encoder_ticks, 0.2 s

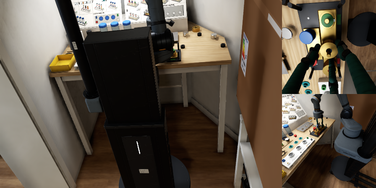R joints 53 -61 20 122 -11 43 -132, 455 -79 886, 0 0 -100, -77 -64 0, 51. Torso joints 711. Base. Camera -930 -234 1632, 78 18 -60, 11 -98 -15
2647,1350,2280,3440,1922,2539,543,51,711,0,0,2048

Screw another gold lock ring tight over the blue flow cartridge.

2670,1321,2290,3425,1920,2546,723,45,712,0,0,2048
